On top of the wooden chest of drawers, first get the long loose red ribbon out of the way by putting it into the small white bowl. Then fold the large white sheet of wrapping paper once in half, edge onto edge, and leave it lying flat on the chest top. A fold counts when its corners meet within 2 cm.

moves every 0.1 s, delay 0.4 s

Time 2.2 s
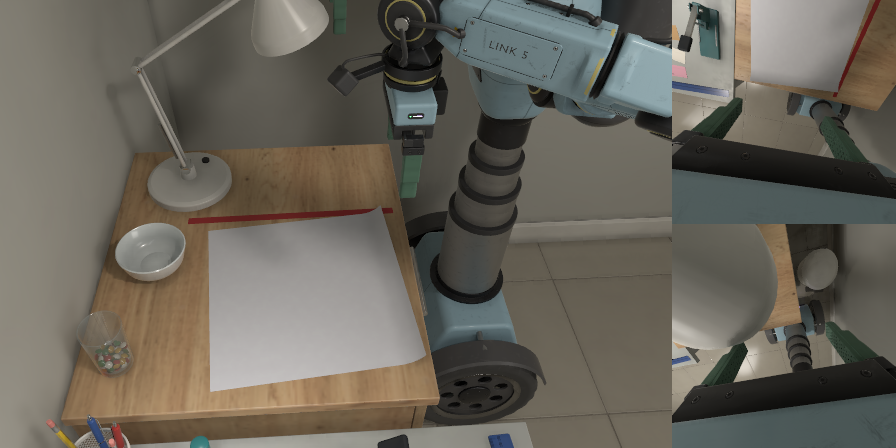C546 R507622494500600500492500600110e508600561 L529627399500600499493501600110e597583372

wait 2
L500501497500497500500
L499503494501494501500
L497506490502490502500e503516492
L496509487503486503500e502524489
L495512485504482503500e502529488
L493515484504479503500e501533488
L491519484505477503500e499536489
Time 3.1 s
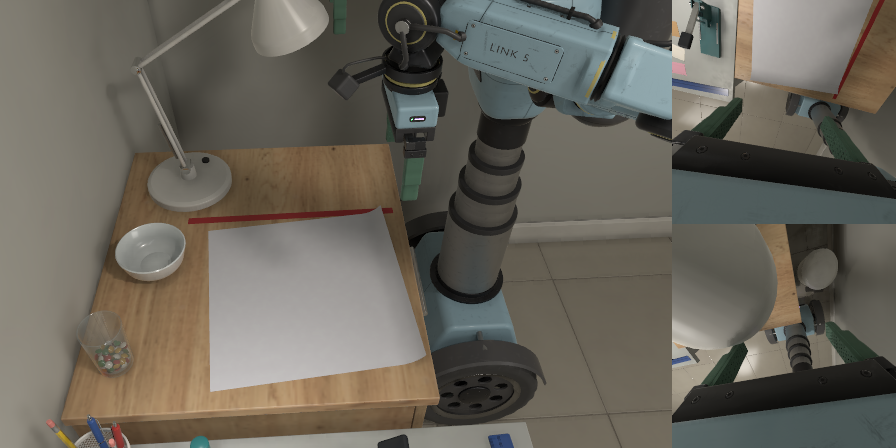C546 R507622494500600500492500600110e508600561 L529628398499600500488500599110e598584372

L489523486506475502500e495540490
L485526490506473502500e491546491
L481529495507472501500e483548494
L477530501507473500500e477549497
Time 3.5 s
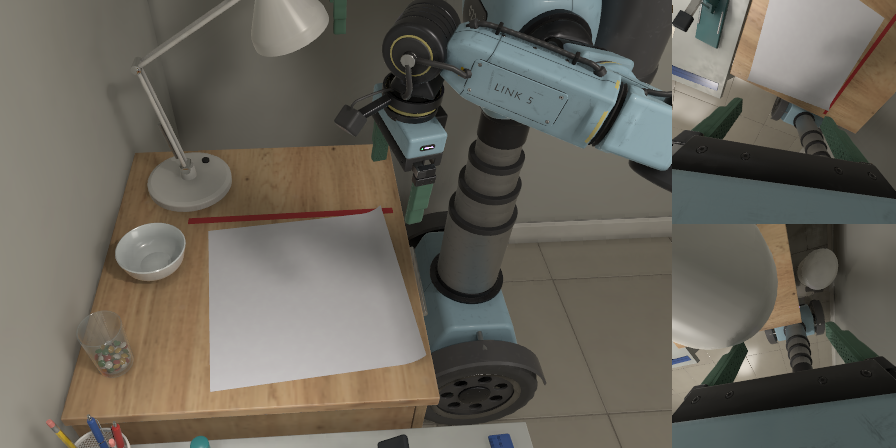C546 R507622494500600500492500600110e508601561 L527632393495600504467494594110e598596367

L473531507507473499500e471547502
L468529515507473499500
L466528523506474497500
L465531531505477495500
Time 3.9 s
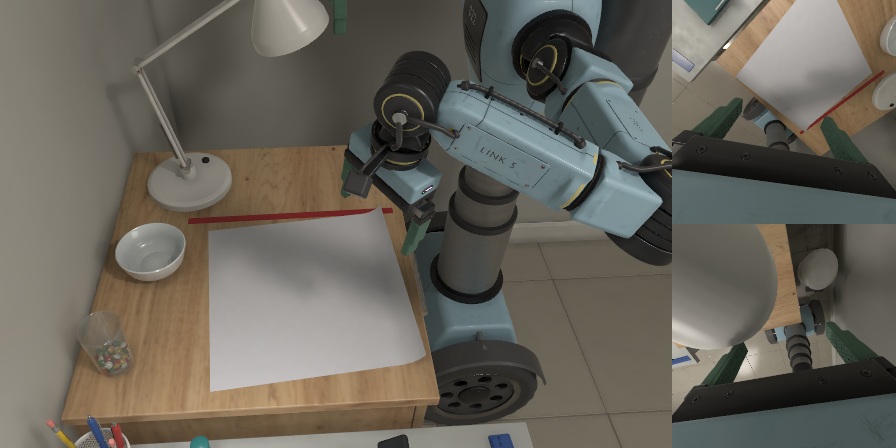C546 R507622494500600500492500600110e508601561 L520644387488599511431483570110e594615363

L467539541504481492500e456533520
L472544548502484490500e457528524
L476541552499486491500e458524527
L479536553497488492500e460519529
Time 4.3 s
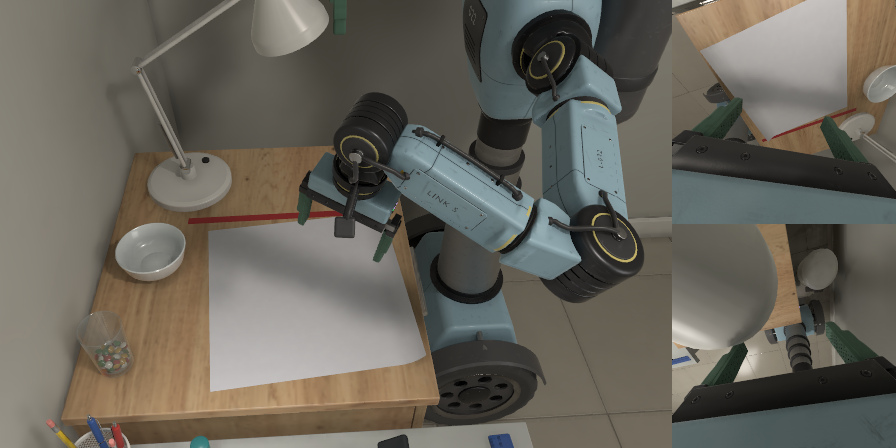C546 R507622494500600500492500600110e508601561 L507657393485598516408480535110e580635366

L483530551495490494500e463513529
L486524548494492496500e467509528
L489518543494494498500e471506526
L491513536494495499500e476503523
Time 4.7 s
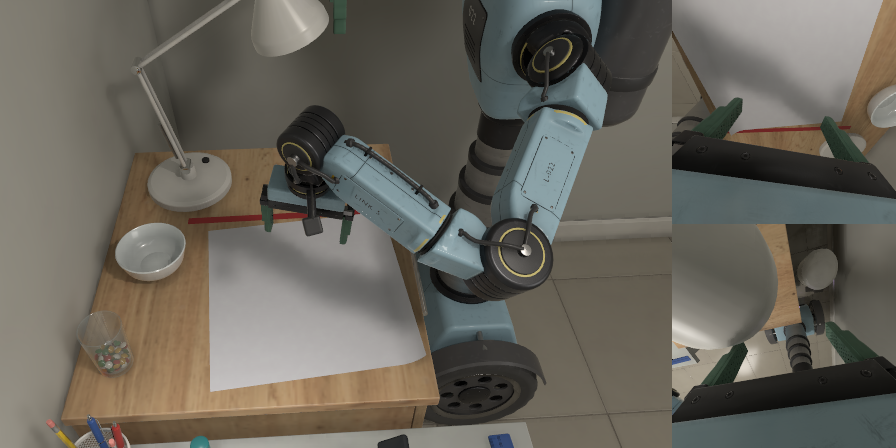C546 R507622494500600500492500600110e508600561 L494674413494599516401493510110e560648376

L494510529495496500500e481502520
L496508522496497500500e486501516
L498505515497498500500e491501511
L498502508e495499505
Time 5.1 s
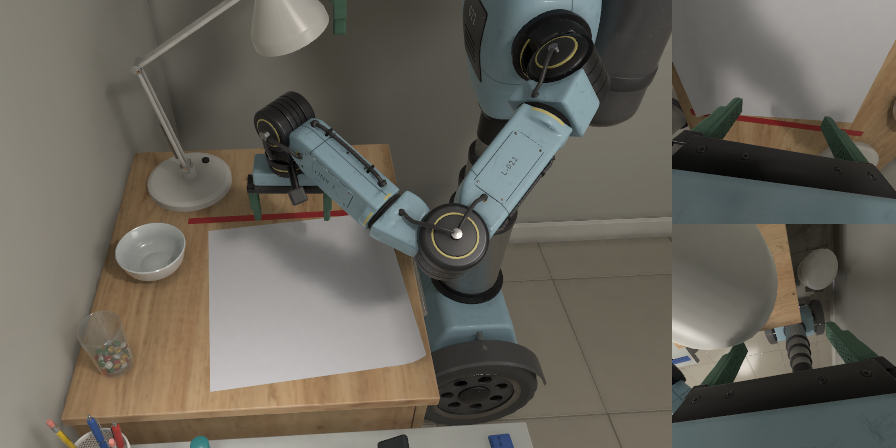C546 R507622494500600500492500600110e508601561 L487685433500600507400500497110e545653388

Le499500501
hold
hold
L501507506500499500483e499498500
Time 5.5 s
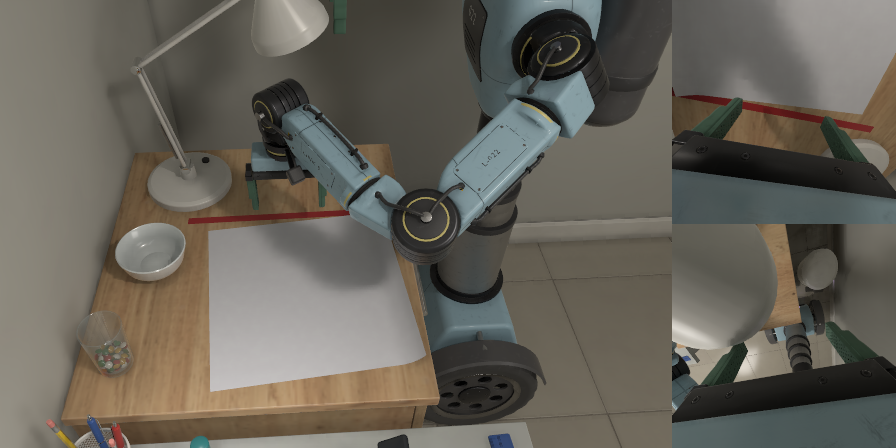C546 R507622494500600500492500600110e508600561 L485689443500600500400501492110e539653396

L502514512500499500460e498498501
L502520515e498503505
L502524515500499500500
L502523511
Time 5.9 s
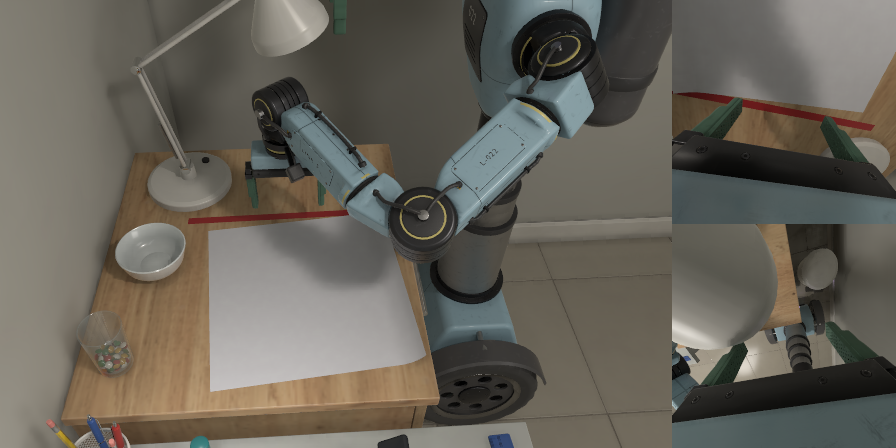C546 R507622494500600500492500600110e508600561 L485689444500600500400500492110e538653396

L501519505
L501516501
L501514500
L500508500
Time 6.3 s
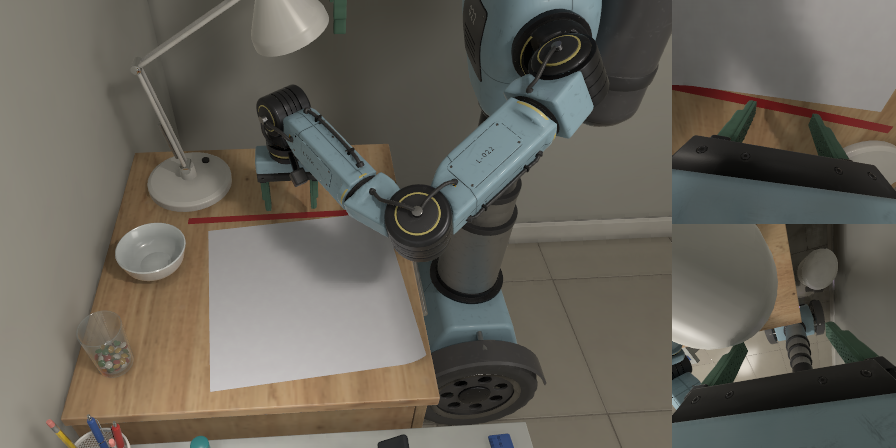C546 R507622494500600500492500600110e508600561 L485697450501600500400501491070e537655398

hold
hold
L500508500500500500492
L500508500500500500490
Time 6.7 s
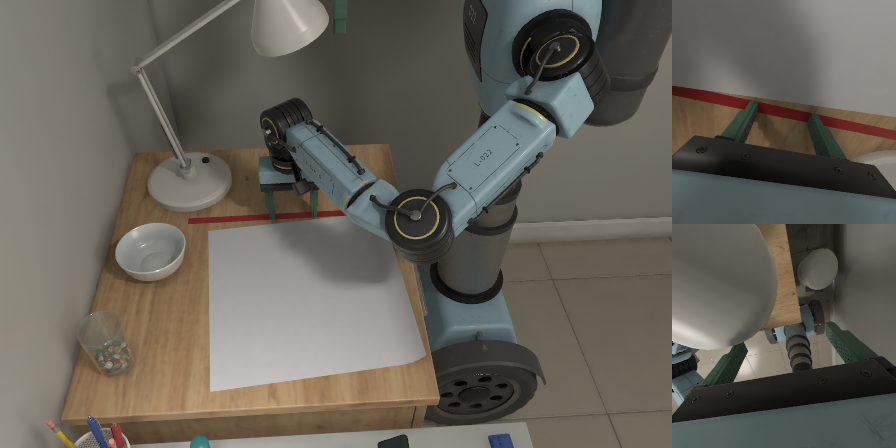C546 R508622494500600500492500600110e508600561 L486703451500600500400500490070e538657399

L500508500500500500490
L500508500500500500490
hold
L501508499500500500497
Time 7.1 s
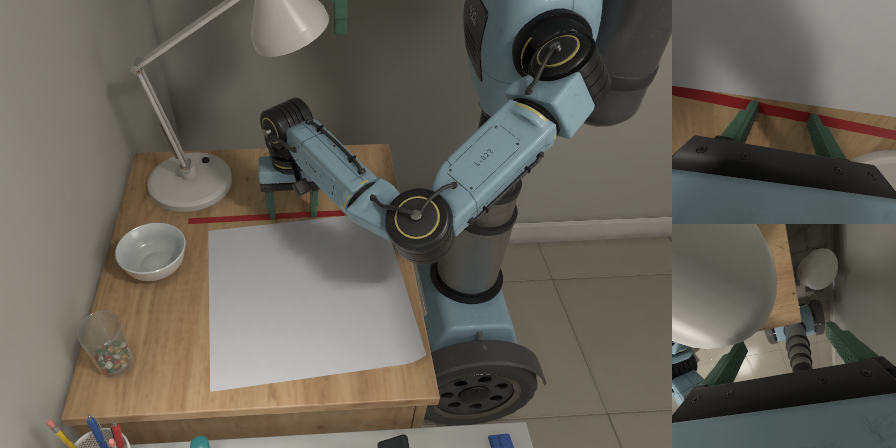C546 R508622494500600500492500600110e508600561 L486703451500600500400500490062e538658399

hold
L501508499500500500490
L501508499500500500490
L500508499500500500497
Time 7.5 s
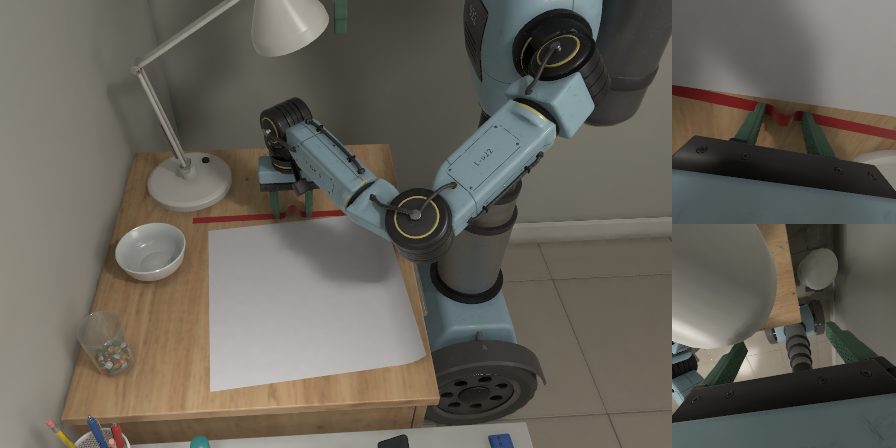C546 R508622494500600500492500600110e508600561 L486703451500600500400500490048e538658400

hold
L500508499500500500490
L501507499500500500490
L501505499500500500490
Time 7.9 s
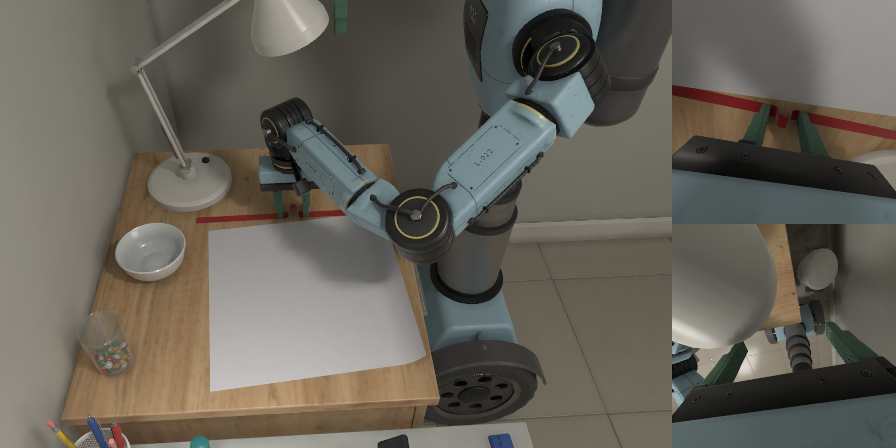C546 R508622494500600500492500600110e508600561 L486703451500600500400500490038e538658399

L501504499500500500490
L500503499500500500492
L500503499500500500492
hold
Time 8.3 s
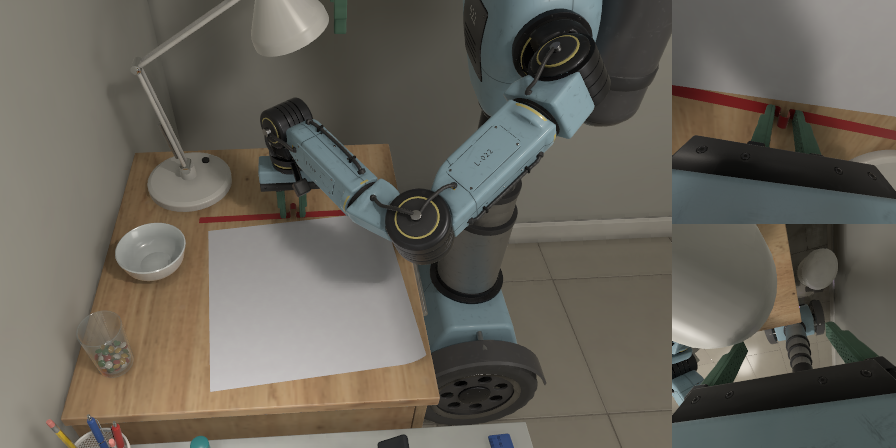C546 R508622494500600500492500600110e508600561 L486703451500600500400500490019e538658399

L500503500500500500495
hold
hold
L500494502
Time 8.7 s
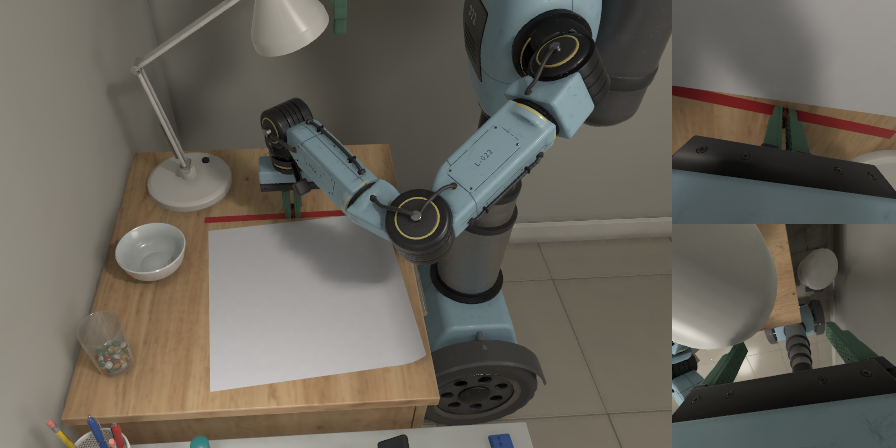C546 R508622494500600500492500600110e508600561 L486703451500600500400500490007e538658399

L499483502502500500500
L497471491504500502500
L496464478506500504500
L495460471506500504500
L492458470505500504500e509478477
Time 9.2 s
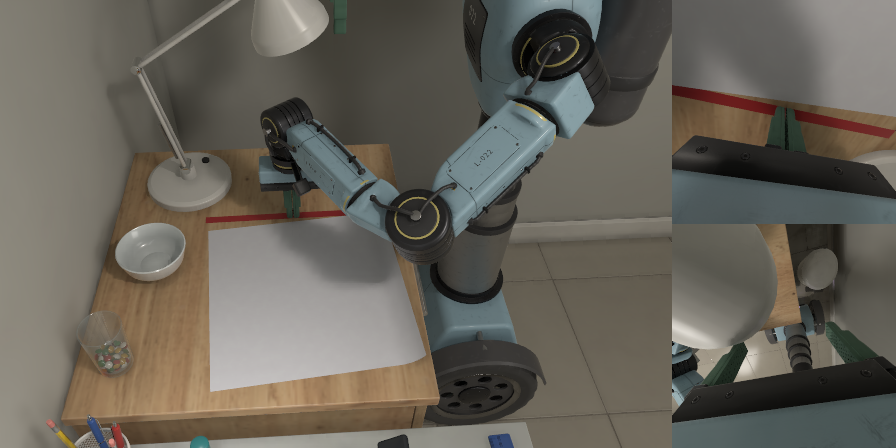C546 R507622494500600500492500600110e508600561 L486702452500600500400500490002e538657399

L489456471502500506500
L487456472500499506500
L484456473498499506500
L481456473497499507500e498469491
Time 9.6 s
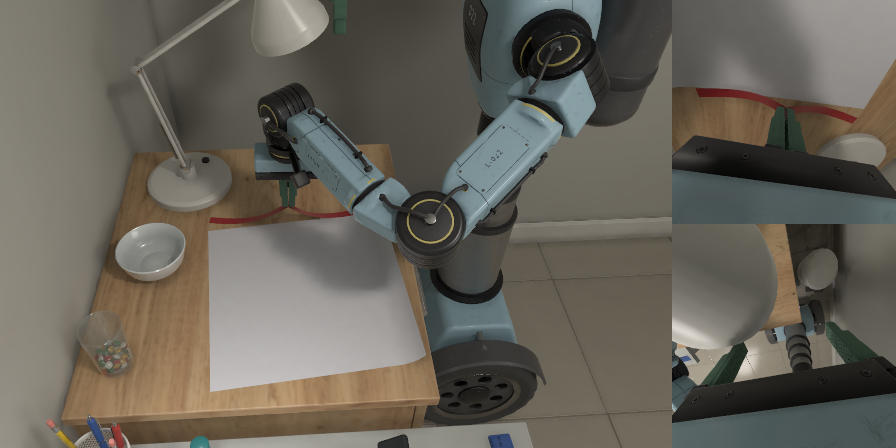C546 R507622494500600500492500600110e508600561 L484688444495600508401496490002e541652392

L474458475497499508500e495468495
L467461477497499509500
L458468483496500509500
L451474487495500509500
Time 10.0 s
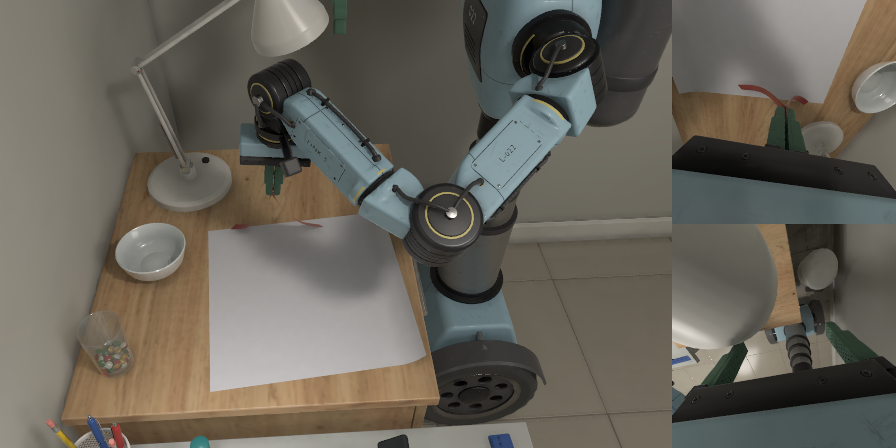C546 R507622494500600500492500600110e508600561 L479668432486599509401487489002e542642386

L447481491495499510500
L445486494495499510500
L444491497494499510500
L447493499495500509500
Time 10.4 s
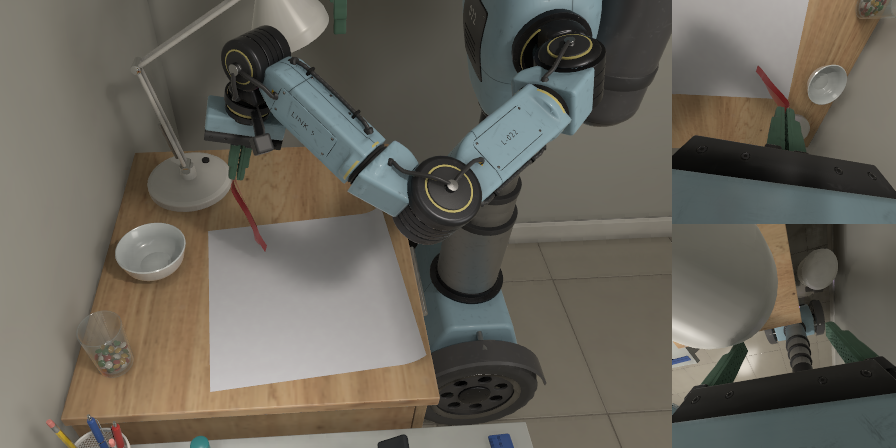C546 R507622494500600500492500600110e508600561 L465652422474597504404475489002e538631387

L459495500496500507500
L472497500497500506500
L485499500
hold
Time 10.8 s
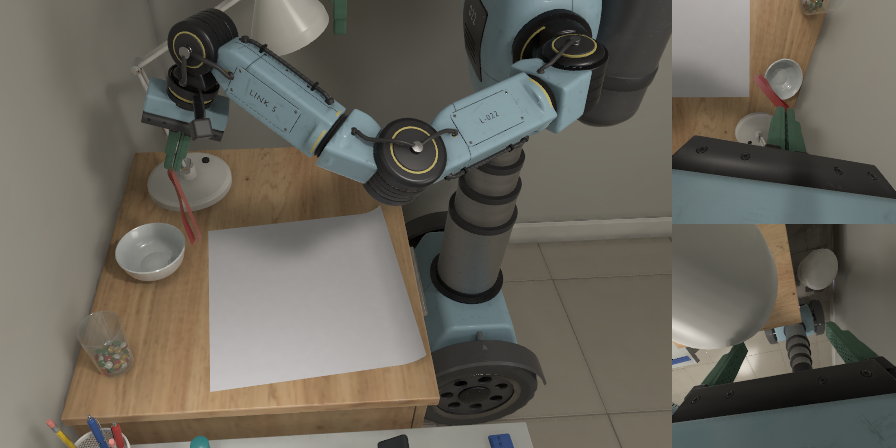C546 R507622494500600500492500600110e508600561 L442645419462593497408462491002e527624399

hold
hold
hold
hold
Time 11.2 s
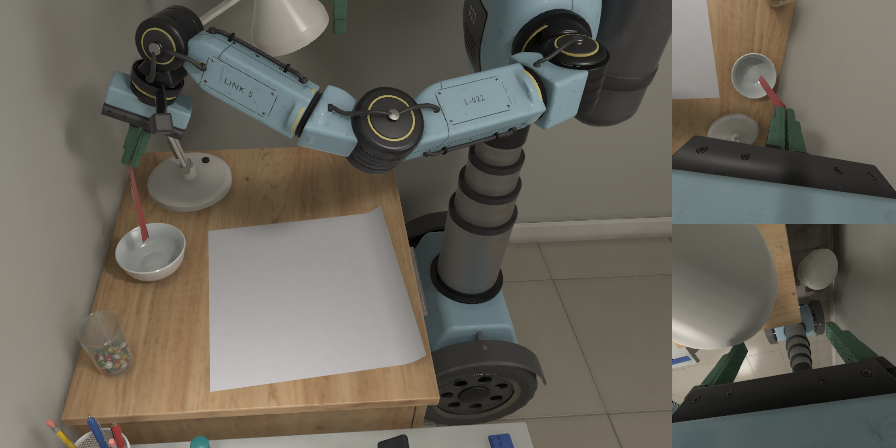C546 R507622494500600500492500600110e508600561 L429643418455589493411455492002e522620409

hold
hold
L500511501
L501523501
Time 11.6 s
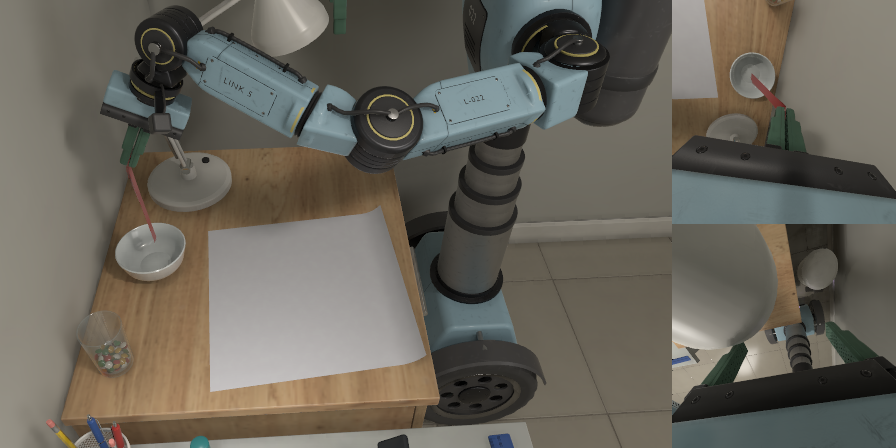C546 R507622494500600500492500600110e508600561 L429643419455589493411455493002e522621409

L501535501
L499541501
L495542500
L491540500
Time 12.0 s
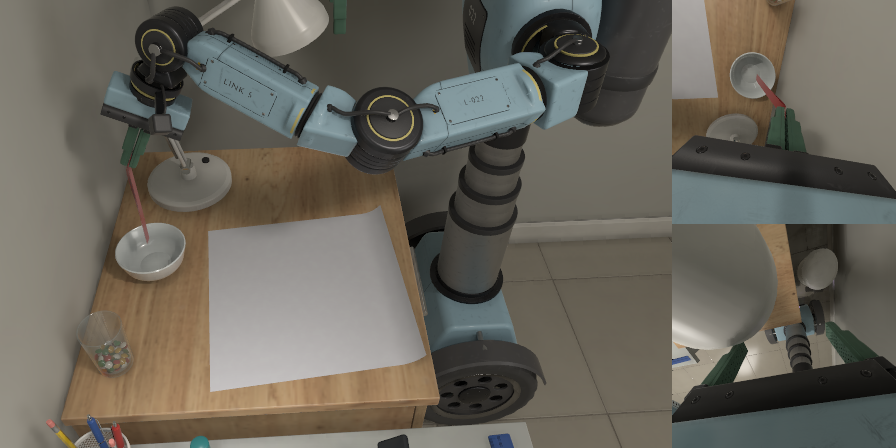C546 R507622494500600500492500600110e508600561 L429645419455589493411455492002e522622408

L490538500
L494537500
L504534500e505516495
L513533501e510518486
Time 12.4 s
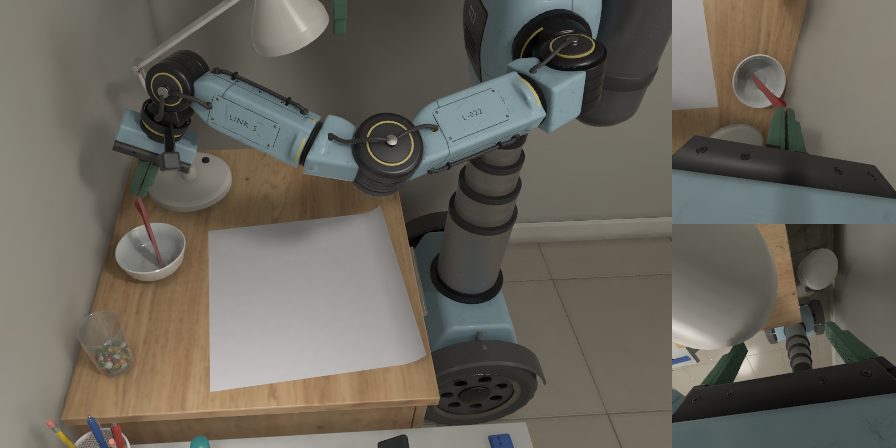C546 R507622494500600500492500600110e508600561 L428661419455589493411455492002e523631407

L514532501
L509531501
L501526500
L494520500500500500522
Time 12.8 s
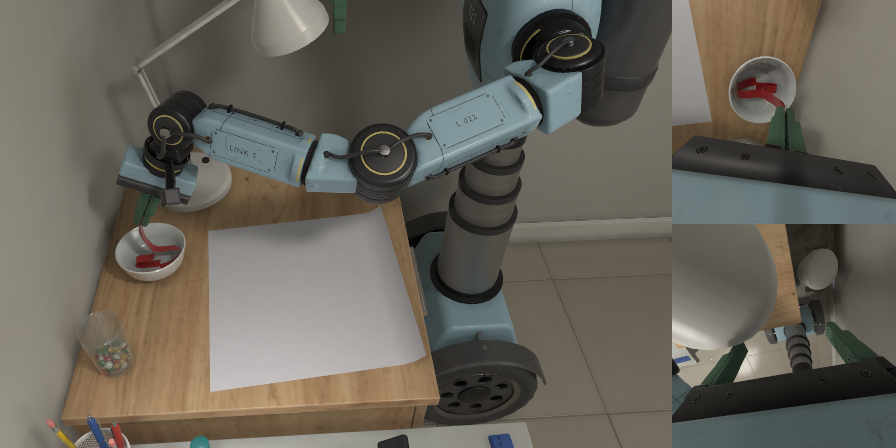C546 R507622494500600500492500600110e508600561 L426677419455589493411455492002e523637409

L494511500
hold
hold
hold
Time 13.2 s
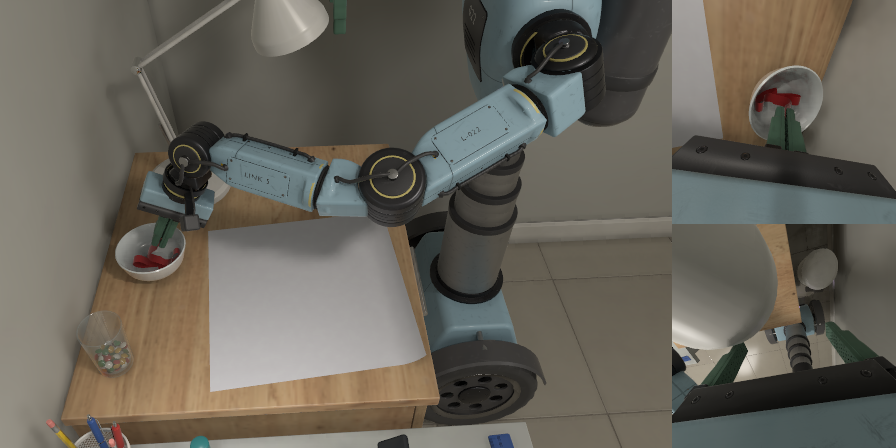C546 R507622494500600500492500600110e508600561 L430690419455589493411455493002e527644407

hold
hold
L503490500
L508479500500500500516
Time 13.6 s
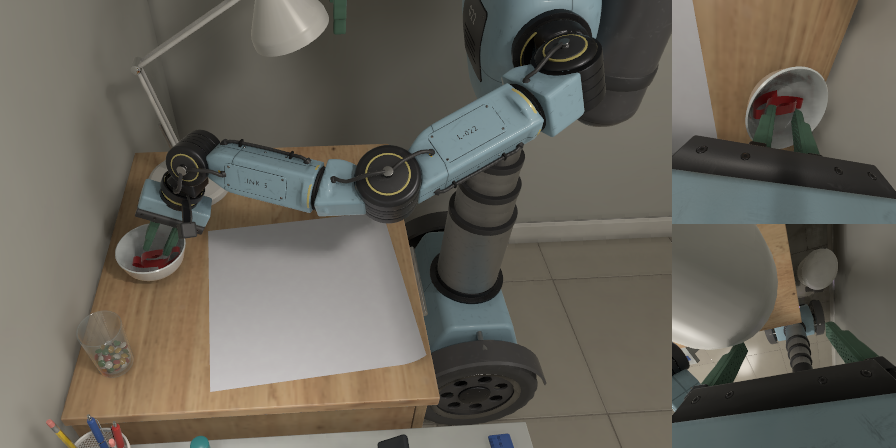C546 R507622494500600500492500600110e508600561 L428693419455589493411455493024e526645409

L519472499501500499500
L530471498501499497500
L541480496501499495500e520495468
L550491495501499493500
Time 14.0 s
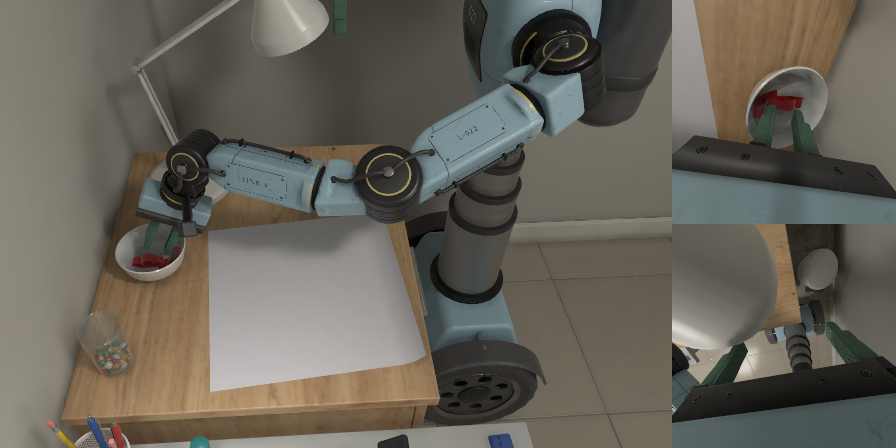C546 R507622494500600500492500600110e508600561 L429692419455589493411455493024e526645408

L555499494501499492500
L556502494502499492500
L556503494502499492500
L557503493502499491500
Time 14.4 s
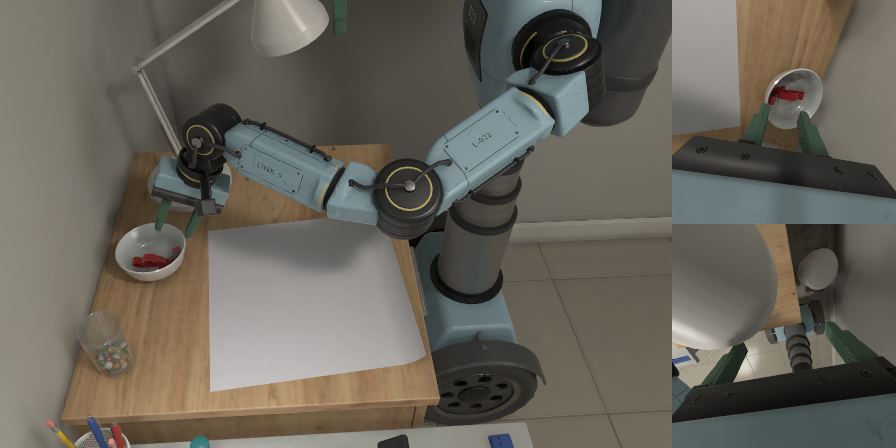C546 R507622494500600500492500600110e508601561 L441680418458590494410458491040e533643397

L557503493502499491500e532494475
L556502494502499491500e533491476
L557502494501499491500
L556502494501499492500
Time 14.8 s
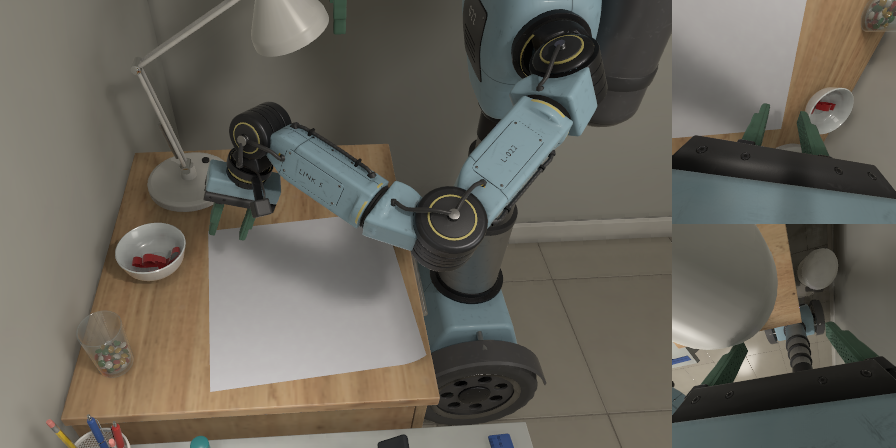C546 R507622494500600500492500600110e508601561 L464680416468594495406467489040e546644384

L557503494502499492500
L556503494502499492500
L556506496502499491500
L555509498502499491500
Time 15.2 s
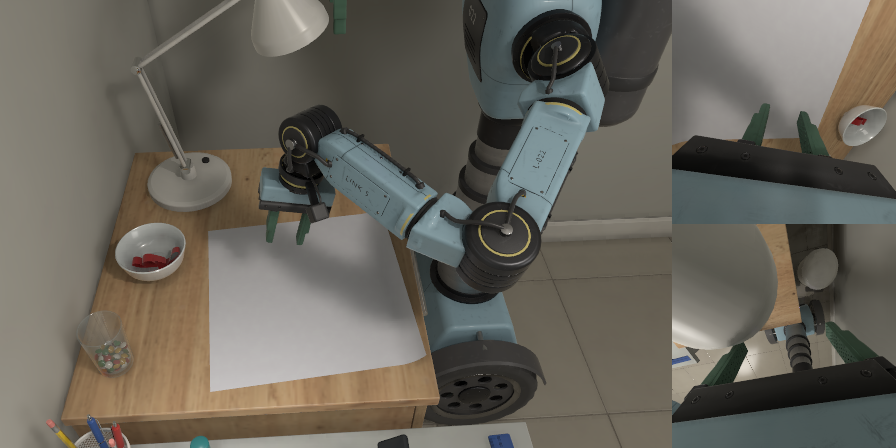C546 R507622494500600500492500600110e508600561 L489681413479598496403479487040e560641374

L554512500502499492500
L550514502501499493500
L538514503501499494500
L525511503501499496500
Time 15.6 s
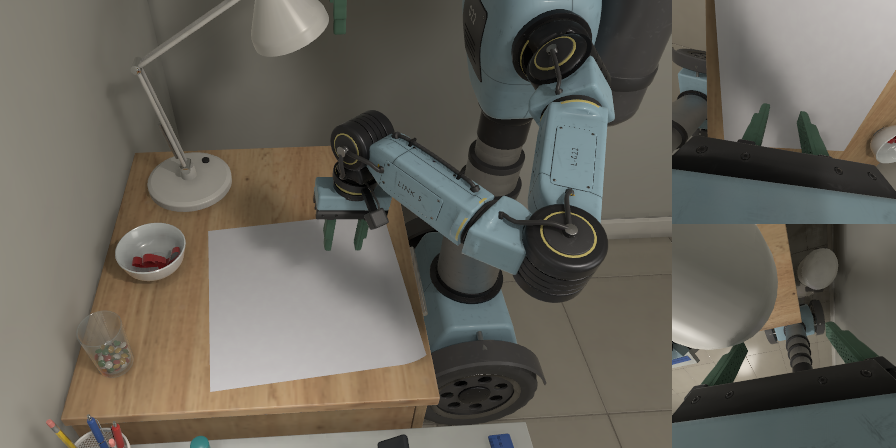C546 R507622494500600500492500600110e508600561 L513682411490599498402489486040e576634366

L513506501
hold
L500500500500500499500
hold
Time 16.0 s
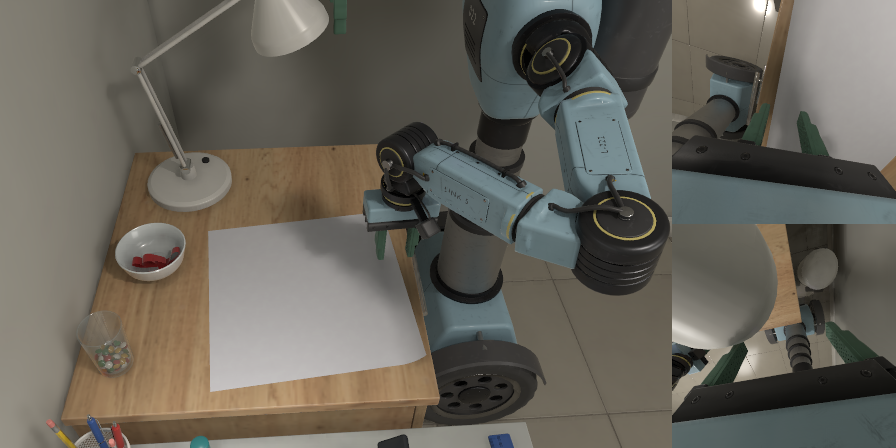C546 R508622494500600500492500600110e508600561 L533688412499600499401499484040e589626363

hold
L498507500
L497516499
L496521499
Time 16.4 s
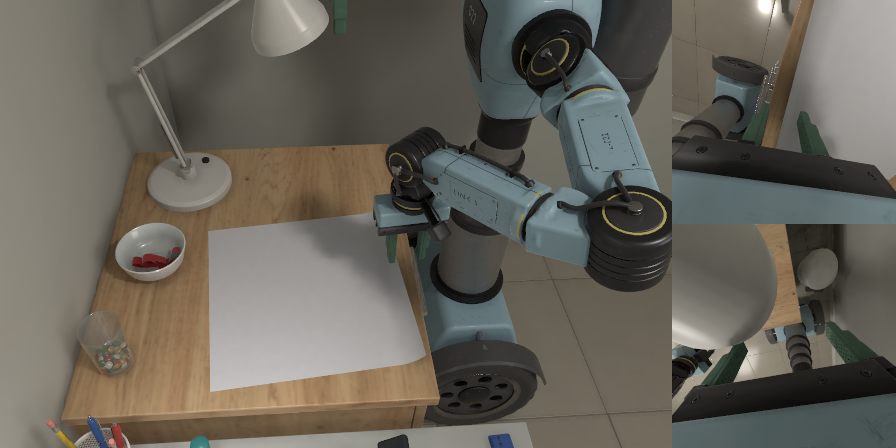C546 R507622494500600500492500600110e508600561 L537689412501600500401501484040e591624363

L494522499
L493518499
L493513499
L495506499
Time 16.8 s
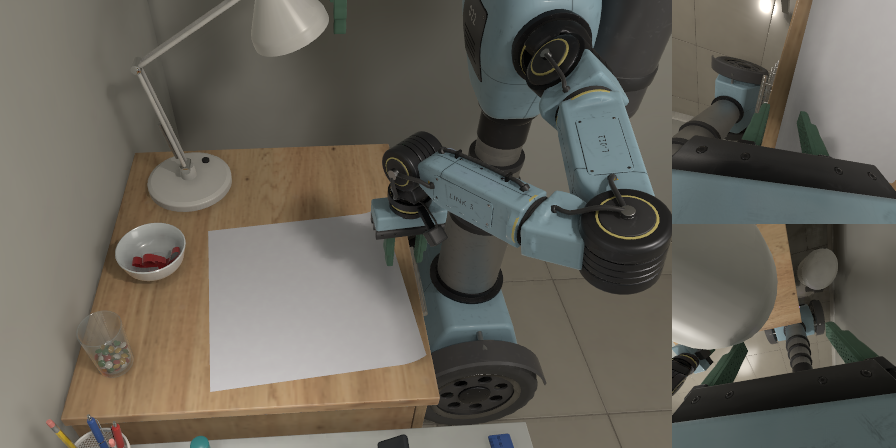C546 R507622494500600500492500600110e508600561 L536693412502600500401502484040e590626363

hold
L500500500
L500500500500500500460
hold
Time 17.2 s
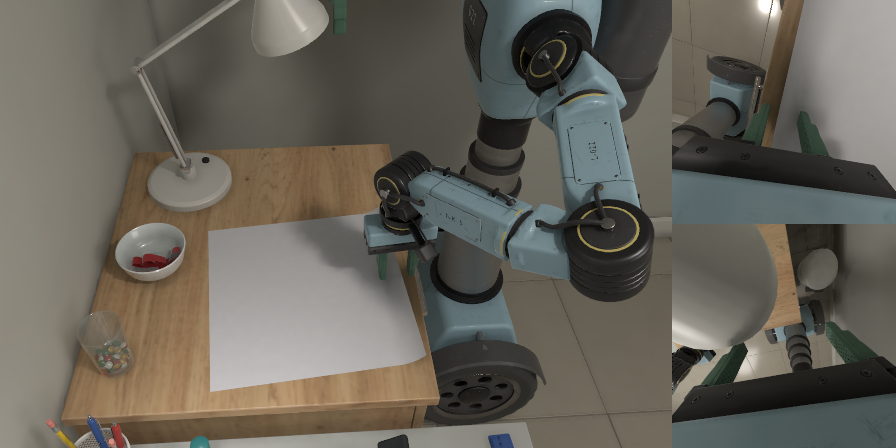C546 R507622494500600500492500600110e508600561 L533700412502600500401502484040e587631364

hold
hold
hold
hold
hold
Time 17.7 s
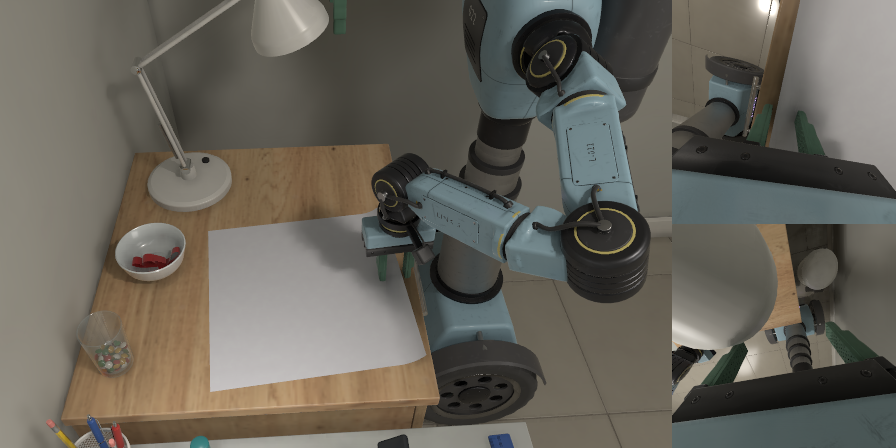C546 R507622494500600500492500600110e508600561 L532701412502600500401502484026e587631364

hold
hold
R505507500498500501500e500500507 L501493500501500497500
R510516500496500503500e501498517 L503485500502500493500
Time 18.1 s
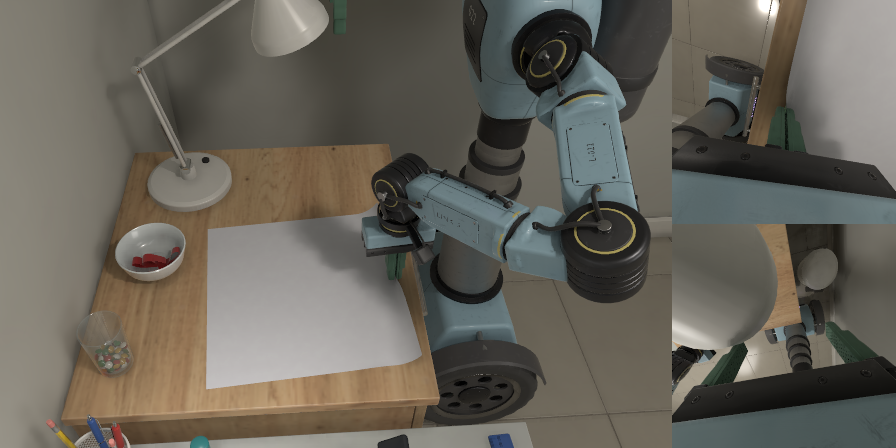C546 R507622494500600500492500600110e508600561 L532701412502600500401502484001e587631364

R515526501493500504500e502496526 L504477501502500488500
R520534501491500505500e504494531 L506471501502501484500
R522539501490500506500e502504527 L506466501503501482500e480506505
R521541498489500506488e498517520 L506465501503500481500e477505505
R517544493488500507500 L503468500502500481500
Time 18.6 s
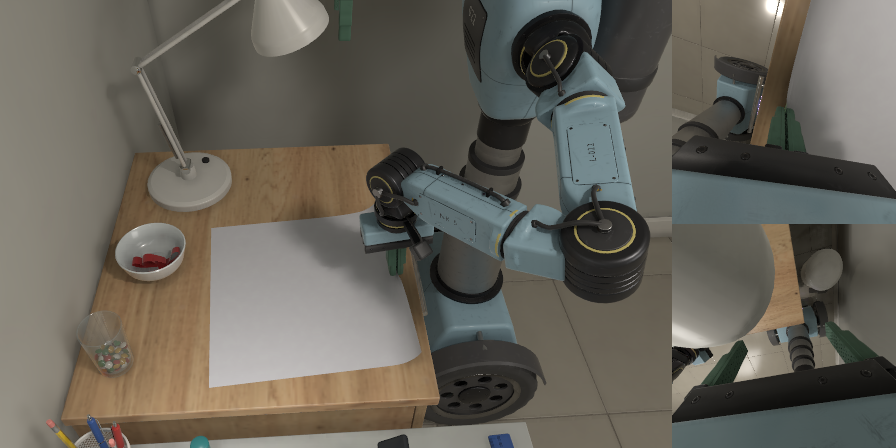C546 R510626494498600497492503600110e508600565 L533698412507600502402507484001e586631364

R513545490487500507472 L499473500502500481500e473507508
R508541486488500507500 L492481499503500482500e469497509
R503537482488500507474 L486488498502500483500e468483508
R497534477488499507500 L483492497502500484500e466475510
